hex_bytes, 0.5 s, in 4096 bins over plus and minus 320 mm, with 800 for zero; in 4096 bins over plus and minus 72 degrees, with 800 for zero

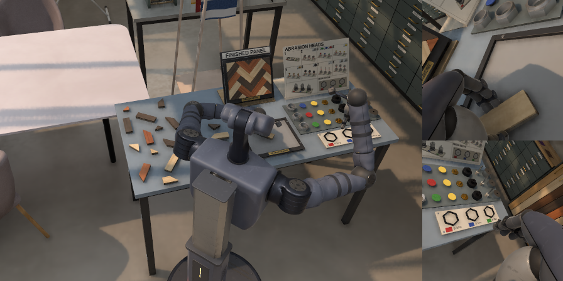R 637 1170 1288, 0 100 0, 52 0 85, 96, tips 15 -12 123, 21 106 124, 4 106 125, -13 107 122, -28 104 102. L 348 1503 1529, 0 100 0, -46 0 -89, 30, tips 15 -23 124, 23 -68 126, 6 -69 125, -10 -42 56, -22 -41 51. Base. Camera 1530, 3 72 69, 100 -5 0

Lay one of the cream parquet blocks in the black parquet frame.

8008008008008008000008008008008008008008008008008008008008008008008008008008008008009DF7F388C81B8087A28147FF7B8814800800800800800800800800800
